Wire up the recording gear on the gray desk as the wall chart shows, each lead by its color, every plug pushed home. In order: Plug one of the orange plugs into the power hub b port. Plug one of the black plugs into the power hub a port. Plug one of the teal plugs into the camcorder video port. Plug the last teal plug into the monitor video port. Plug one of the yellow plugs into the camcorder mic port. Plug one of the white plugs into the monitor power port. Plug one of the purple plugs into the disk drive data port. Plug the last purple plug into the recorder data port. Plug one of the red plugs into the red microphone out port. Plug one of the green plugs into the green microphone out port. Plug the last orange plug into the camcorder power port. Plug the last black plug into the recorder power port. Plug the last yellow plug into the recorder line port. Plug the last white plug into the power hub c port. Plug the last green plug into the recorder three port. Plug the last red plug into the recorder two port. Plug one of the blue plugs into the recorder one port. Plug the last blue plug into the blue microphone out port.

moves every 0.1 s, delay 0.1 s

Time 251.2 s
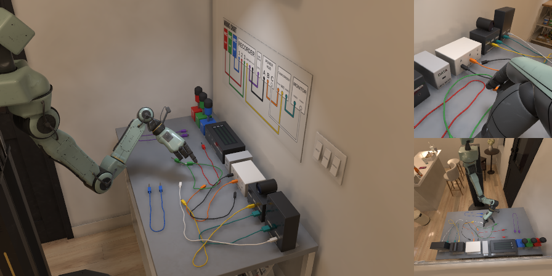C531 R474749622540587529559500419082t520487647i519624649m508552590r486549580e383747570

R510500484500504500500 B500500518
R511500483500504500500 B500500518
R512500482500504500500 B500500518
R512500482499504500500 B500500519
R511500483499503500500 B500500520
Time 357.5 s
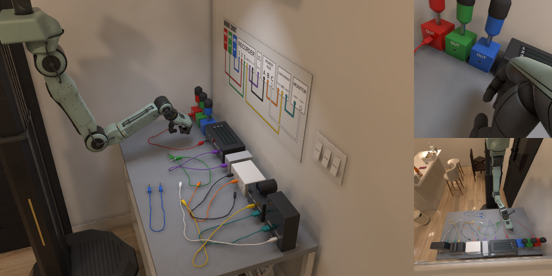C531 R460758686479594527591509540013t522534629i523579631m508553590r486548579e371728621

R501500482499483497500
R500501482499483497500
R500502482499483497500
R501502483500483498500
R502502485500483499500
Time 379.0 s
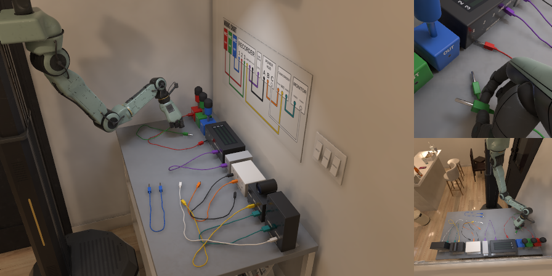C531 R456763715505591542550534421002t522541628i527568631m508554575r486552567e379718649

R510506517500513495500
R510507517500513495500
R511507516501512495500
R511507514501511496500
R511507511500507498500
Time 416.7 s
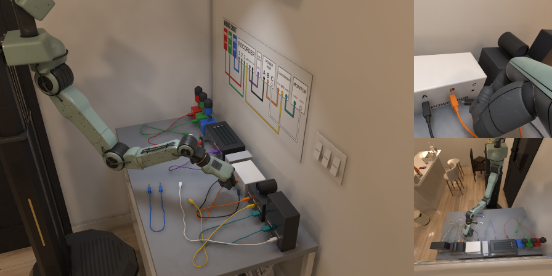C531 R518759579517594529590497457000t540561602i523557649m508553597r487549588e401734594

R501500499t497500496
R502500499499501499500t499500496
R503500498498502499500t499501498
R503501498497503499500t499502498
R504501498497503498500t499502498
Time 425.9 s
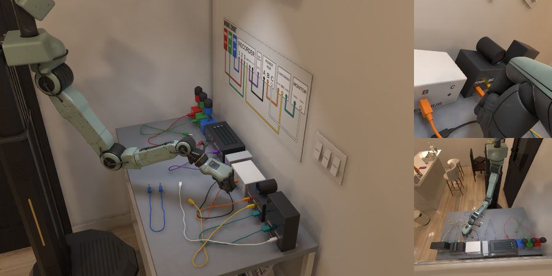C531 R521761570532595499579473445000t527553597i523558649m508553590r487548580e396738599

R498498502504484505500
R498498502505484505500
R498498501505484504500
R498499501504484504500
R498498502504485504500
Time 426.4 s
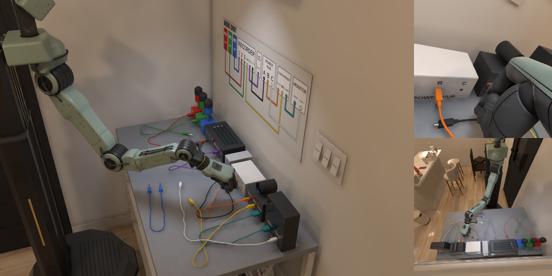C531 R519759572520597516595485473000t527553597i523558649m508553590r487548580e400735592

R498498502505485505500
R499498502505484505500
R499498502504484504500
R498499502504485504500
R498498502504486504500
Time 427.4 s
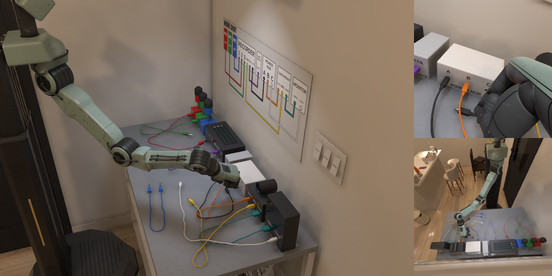C531 R516758575493594533597499524000t527553597i523558649m508553590r487548580e415718579

hold
R500500500
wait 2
R499500501500499500500
R497500501500498500500
R495500502500497500500
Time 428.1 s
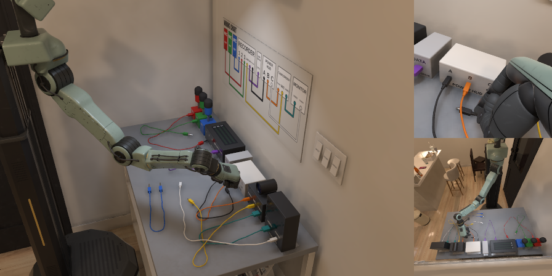C531 R516758575492594533597500525000t527553597i523558649m508553590r487548580e416717579

R494500503500496500500
R493500503500495500500
R494500503500496500500
R496500502500497500500
hold
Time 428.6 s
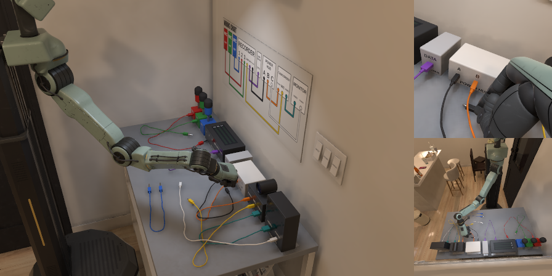C531 R513758577489594532594500533000t527553597i523558649m508553590r487548580e415718579

hold
hold
Rt500501506i499508502
Rt498493530i497529505
Rt494467550i496549503
Rt493440543i498551500
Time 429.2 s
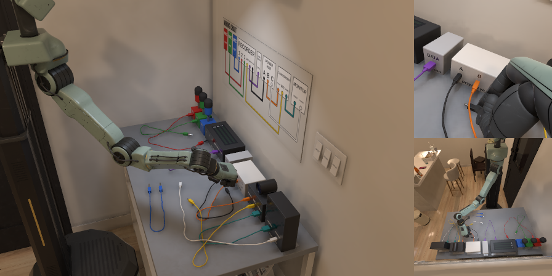C531 R512758577489594532594500534000t527553606i522566651m508553590r487548580e415718579

Rt495446521i499542495
Rt498466501
Rt499486497
hold
hold
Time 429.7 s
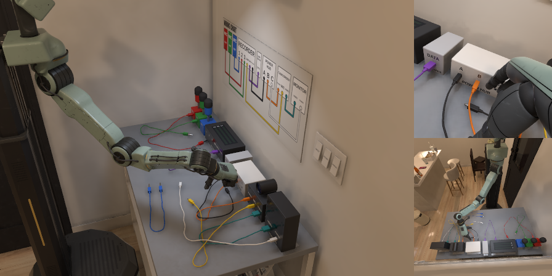C531 R512758577489594532594500534080t520490648i519624648m508553590r487548580e415718579

Rt500506501i500492502
Rt500510501i500488502
Rt500512501i500486502
Rt500511500i500488500
Rt500510500i500489500
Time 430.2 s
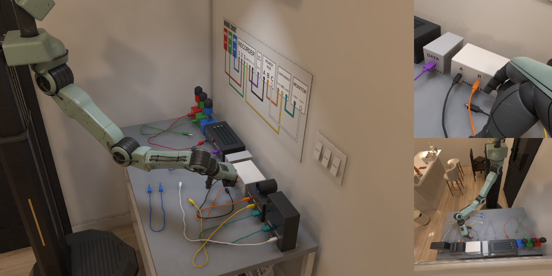C531 R512758577489594532594500534064t520499649i519611650m508553590r487548580e415718579

Rt500510500i500490496
Rt500509496i500490490
Rt500510490i501491485
Rt501510485i502492485
Rt501507487i502492490
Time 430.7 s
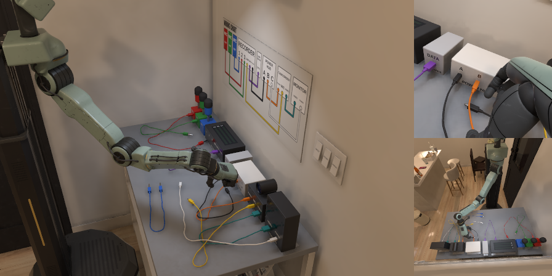C531 R512758577489594532594500534038t520516642i520593637m508553590r487548580e415718579

Rt502507490i502491496
Rt501508494i501490499
Rt501510497i501495500
Rt501509499i501495500
Ri501496500
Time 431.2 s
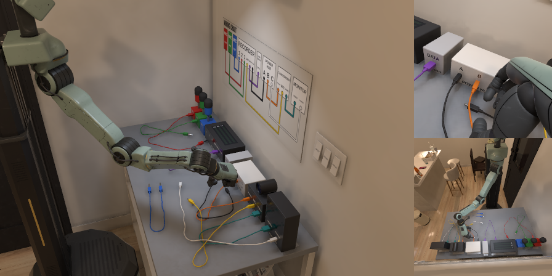C531 R512758577489594532594500534019t522529629i523581631m508553590r487548580e415718579

Ri500496500
hold
Rt500502500
Rt499503500
Rt500501499i501497499m500500499r500500499
Ri500500499m500499500
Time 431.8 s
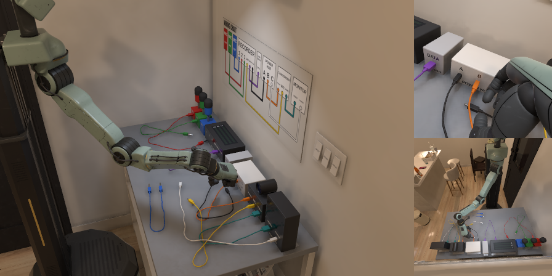C531 R512758577489594532594500534011t523535629i523577631m508553590r487548580e415718579

Rt500501500i500501500
hold
hold
Rm500501500
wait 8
R500501501
R501502501
R502503502
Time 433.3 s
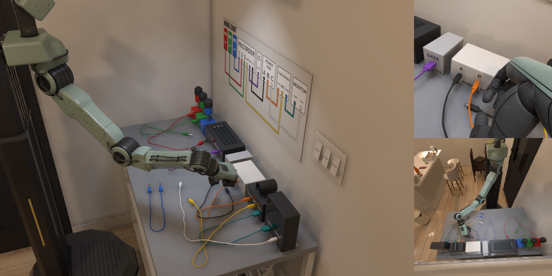C531 R512758577489594532594500534010t522536629i524577630m508553590r487548579e415718579

R503504502
R504505502
R504505503500500501500
R504506504
R504506503
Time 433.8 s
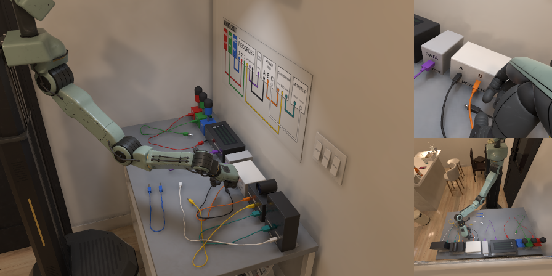C531 R514760578488594532594500534010t522536629i524577630m508553590r487548579e416717579

R504505503
R504505503
R504505503
R504505503
R504506503
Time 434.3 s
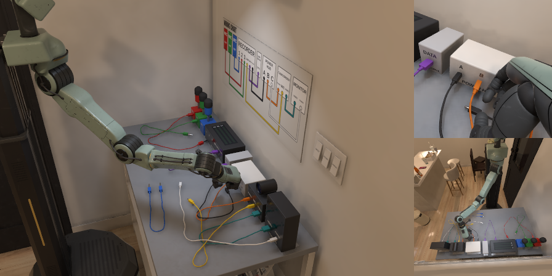C531 R516764580487594532594501534010t522536629i524577630m508553590r487548579e418715580

R504506503
R504506503
R504506503
R505508504
R505509504
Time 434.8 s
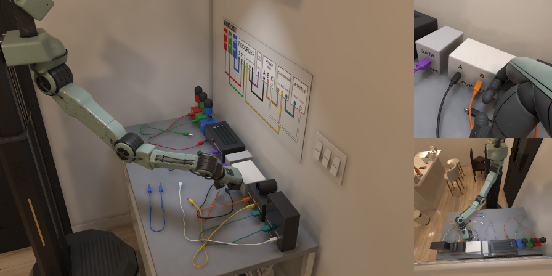C531 R518766581489594532594499534009t522536629i524575630m508553590r487548579e419714580

R505510504499499503500
R505510504i499505501
hold
Ri498507502
Ri498508502
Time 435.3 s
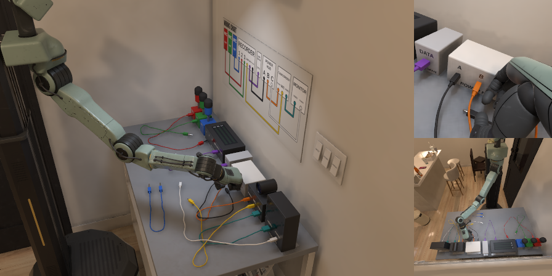C531 R519766581492594533594496534007t522537629i524573630m508553590r487548579e419715580

hold
Ri498509501
hold
Ri498509501
R503508504i498509501
R501507503i498509501
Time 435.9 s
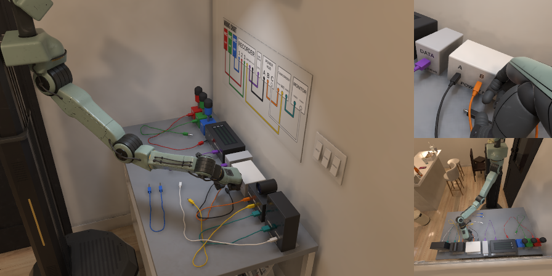C531 R519766581493594533594495534008t522537629i524574631m508553590r487548579e418715580

R499505502i498508500
R498504502
R498502501i499504500
R497501501i499502500
Ri499500500
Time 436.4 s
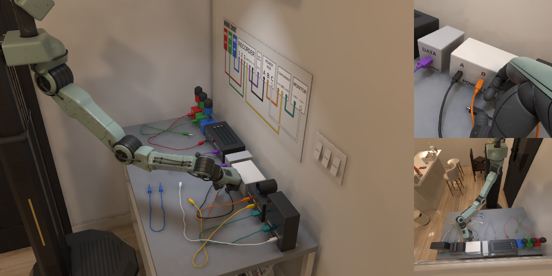C531 R517767581491594533594498534012t522536629i523582631m508553590r487548579e417717580

Ri500498500
Ri500497500
R500500499i500496500
Ri501496500
R500500500
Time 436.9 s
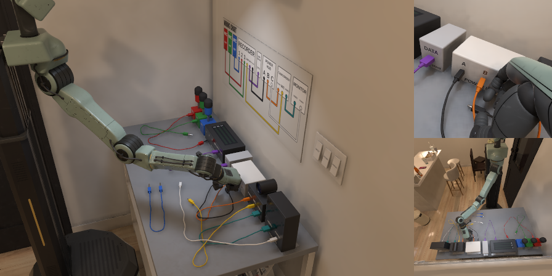C531 R516767581487594532594501535011t522536629i523580631m508553590r487548579e418716580

hold
hold
Rt500496500i499502500
R498499499t500493500i499506499
R497499497t500490500i499509499
R497499497t500489502i499511500
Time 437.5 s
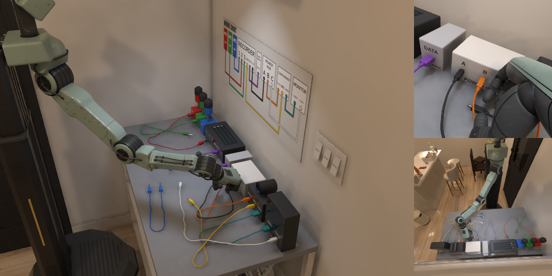C531 R516767581487594532594501535014t522533629i523580631m508553590r487548579e418716580

R497499498t499491503i498509503
R498499499t499494503
hold
hold
hold
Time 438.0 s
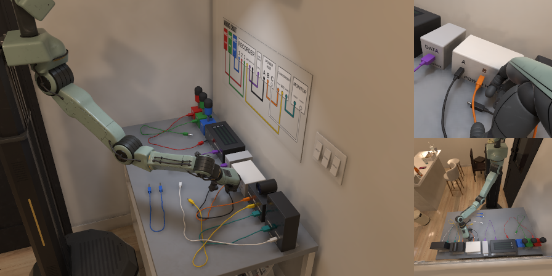C531 R515766580487594532594501535033t521521632i521592633m508553590r487548579e417717580

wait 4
R500501500
R500502500500500499500
R500503501501500498500
R500504502501500497500
R500505502501500496500
R500506501501500497500
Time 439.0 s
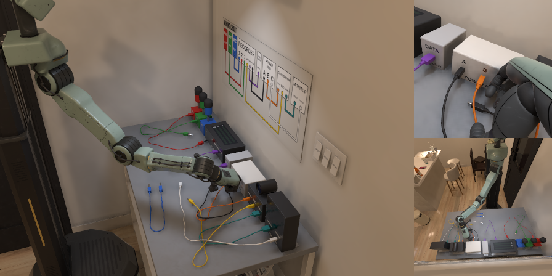C531 R515768580490594533594498535033t521521632i521592633m508553590r487548579e416718580

R500506501501500498500
R500506501501500498500
R500506500
R500505500
R500505500
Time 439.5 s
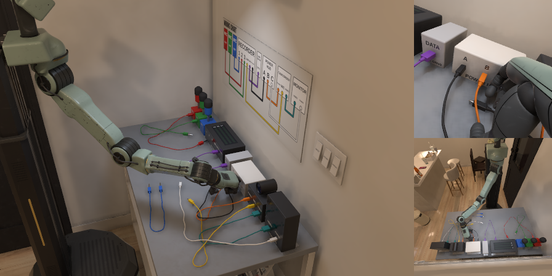C531 R515771581494594534593494535033t521521632i521592633m508553590r487548579e414720580

R500505500
R500505500
R500505500
R500505501
R500503501
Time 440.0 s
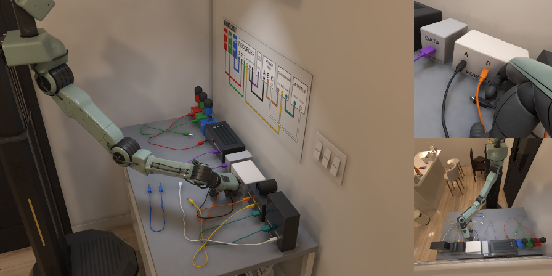C531 R516774581494594534593493535033t521521632i521592633m508553590r487548579e414719580

R500502500
hold
hold
hold
R499501500
R498501500t499500500
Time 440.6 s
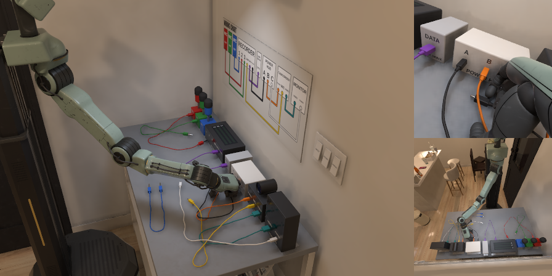C531 R516775581494594534593494535033t522521632i521592633m508553590r487548579e414719580

R497500499
R496500498t499499500
R495500498
R495500498
R495500498
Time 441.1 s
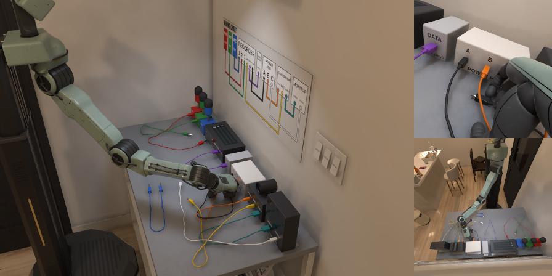C531 R513775580494594534593494535032t521521632i521592633m508553590r487548579e413721580

R495500498t500499500
R495500498t500499500
R495500498
R495500498
R495500498
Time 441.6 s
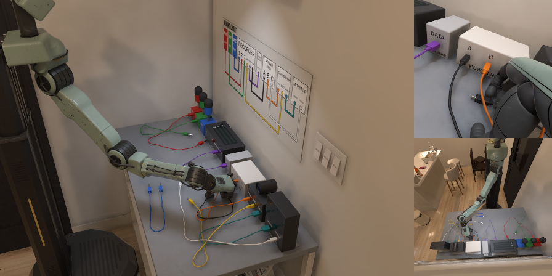C531 R511775579494594534594493535033t521520632i521592633m508553590r487548579e410723580

R495500498
R496500499
R497500499
R497500499
hold
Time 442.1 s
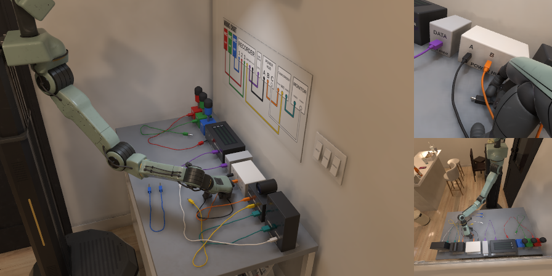C531 R509775578494594534593493535033t521520632i521592633m508553590r487548579e408725580

hold
hold
hold
R501500501
R503499501
R504499501
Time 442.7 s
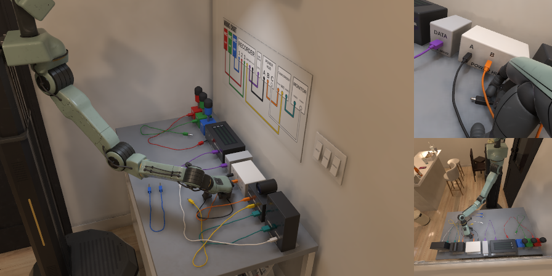C531 R509775578494594534593494535033t521520632i521592633m508553590r487548579e408725580

R504498502
R504497502
R504496501500500501500
R503495501
R502494501499500501500
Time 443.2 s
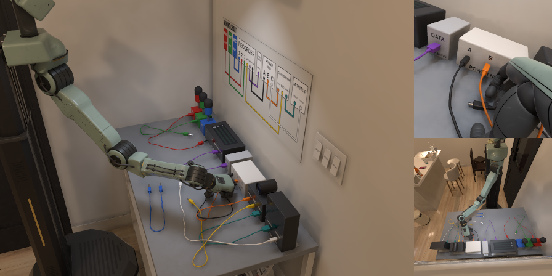C531 R511773579493594534594494535033t521520632i521592633m508553590r487548579e410723580

R501494501499499501500
R501494501499499501500
R501495500499499502500
R501495500
R501494500500499501500
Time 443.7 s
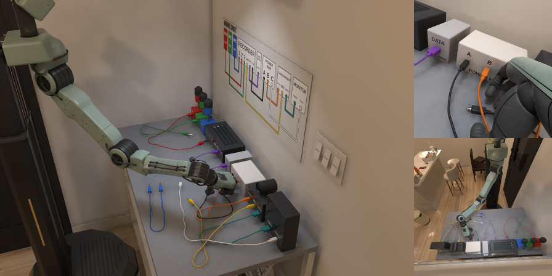C531 R511770579490594532593497536033t521520632i521592633m508553590r487548579e412721580

R501494501500499502500
R502494501
R501495500499500501500
R501496500499500501500
hold
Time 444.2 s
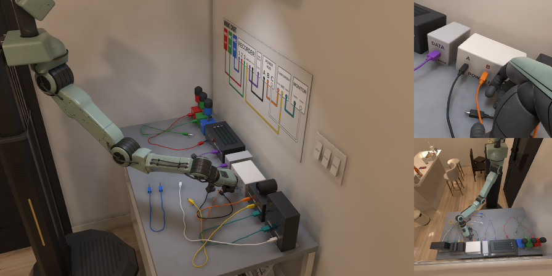C531 R512767579488594532593500537033t521520632i521592633m508553590r487548579e414719580

hold
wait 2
R500499500
Re501502499
R500499500e501506499
Re502511499
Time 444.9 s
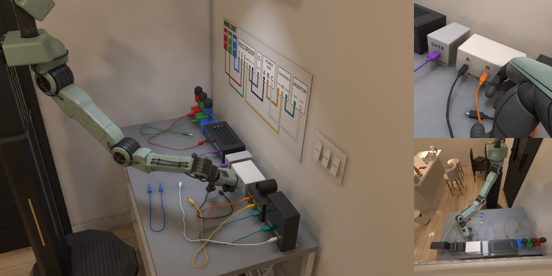C531 R512767579487594532593500537033t521520632i521592633m508553590r487548579e415719580

Re502513499
Re503514499
Re503515499
Re503515499
Re503514498
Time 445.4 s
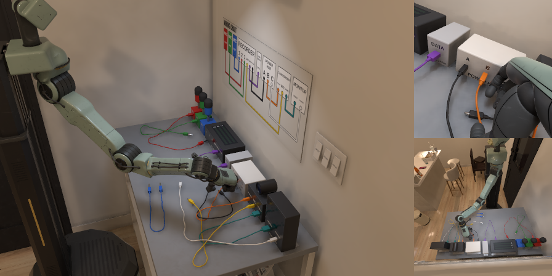C531 R512767579487594531593500537033t521520632i521592633m508553590r487548579e415726579

Re504513498
R500500500e503511498
R500501500e503507499
hold
hold
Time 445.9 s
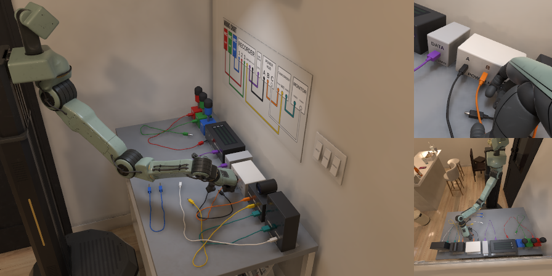C531 R512767579487594531593500537033t521520632i521592633m508553590r487548579e417733579

hold
hold
R500500500500499500500t501504497i501497497
Rt501507497i501494497
R502500499500498500500t501510498i501491498
R503501497500497500500t500510499i501490500
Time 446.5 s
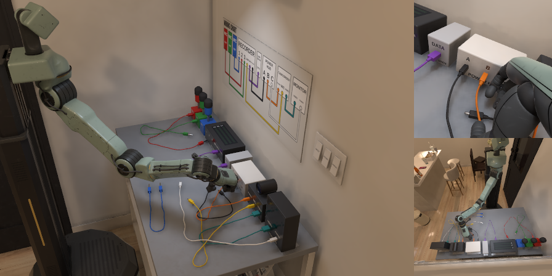C531 R512767579487594531592500538028t522524630i522589631m508553590r487548579e417733579

R504501496500496500500i500495500
R504501496500496499500i501495500
R504501496500496499500i500499499
R503501497501496500500t501499499i501494498m500500498r500500499
R504500497501496500500t500497500i500498500m500499500r500500501
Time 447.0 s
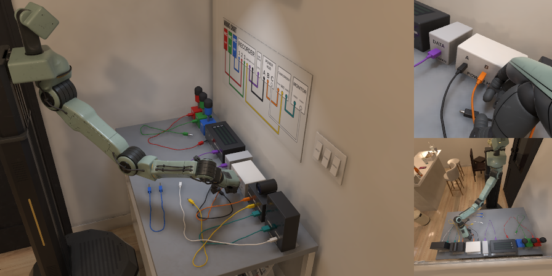C531 R514768577485594531589500545013t522534629i523579630m508553590r487548579e421728576

R504501496500496499500t500501501r500500501
R504501496500495499500t500502500i500499500
R504501496500495500500t501509497i501492497m500500497r500500497
R505501496500496499500t500501500i500500501m500501500r499500500
R505501496500496499500t500500501i500502501r500500501
